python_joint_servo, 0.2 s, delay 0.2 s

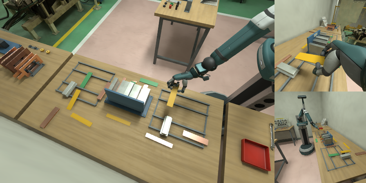R joints -37 48 97 -20 48, 593 445 157, 7 61 -79, 100 1 9, 18, tips 17 23 107, 18 69 108, 6 45 65. Torso joints 743. Base. Camera 648 893 842, 19 -46 -87, -93 -37 -1
arm.servo_j([-0.645, 0.844, 1.695, -0.351, 0.834])
arm.gripper.move(0.018)
arm.move_thumb(0.017, 0.023, 0.107)
arm.move_index(0.018, 0.069, 0.108)
arm.move_middle(0.006, 0.045, 0.065)
torso.move(0.743)
base.move(0.000, 0.000, 0.000)

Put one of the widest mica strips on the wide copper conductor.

arm.servo_j([-0.644, 0.850, 1.688, -0.348, 0.835])
arm.gripper.move(0.003)
arm.move_thumb(0.017, 0.026, 0.106)
arm.move_index(0.018, 0.064, 0.106)
base.move(0.021, 0.000, 0.000)
